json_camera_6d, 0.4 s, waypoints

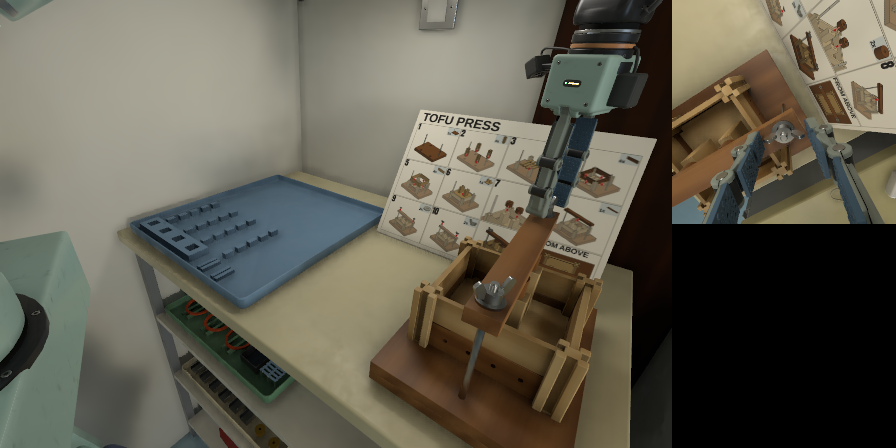R 310 -40 479, -1 89 46, 82 -25 52, 52. Base. Camera 382, 2 -89 -46
{"arm": {"position": [0.310, -0.040, 0.479], "rotation": [-0.575, -0.385, 0.722, 0.818, -0.255, 0.515], "gripper": 0.052}, "base": [0.000, 0.000, 0.000]}

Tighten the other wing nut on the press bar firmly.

{"arm": {"position": [0.310, -0.040, 0.479], "rotation": [-0.994, -0.065, 0.091, 0.111, -0.459, 0.881], "gripper": 0.052}, "base": [0.000, 0.000, 0.000]}
